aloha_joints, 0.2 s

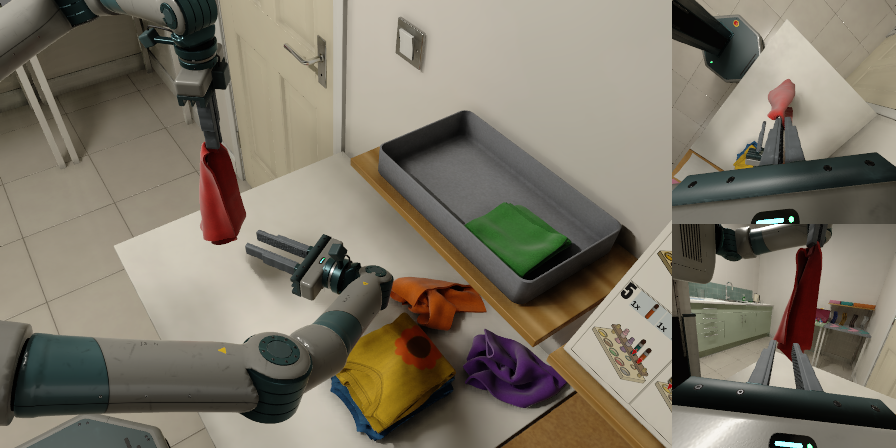R joints 69 26 -97 55 -8 87 -114, 597 -39 216, -49 87 -4, 87 49 0, 29. L joints 103 23 -82 97 103 -101 36, 580 62 422, 0 0 -100, 65 76 0, 5. Torso joints 782. Base. Camera 298 -794 1115, 37 58 -73, 84 -54 0
[1.793, 0.398, -1.433, 1.699, 1.802, -1.760, 0.634, 0.04, 1.199, 0.451, -1.687, 0.959, -0.143, 1.516, -1.987, 0.23, 0.782, 0.000, 0.000, 0.000]

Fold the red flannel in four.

[1.793, 0.398, -1.433, 1.699, 1.802, -1.760, 0.634, 0.05, 1.205, 0.363, -1.696, 0.832, -0.165, 1.645, -1.992, 0.23, 0.782, 0.000, 0.000, 0.000]
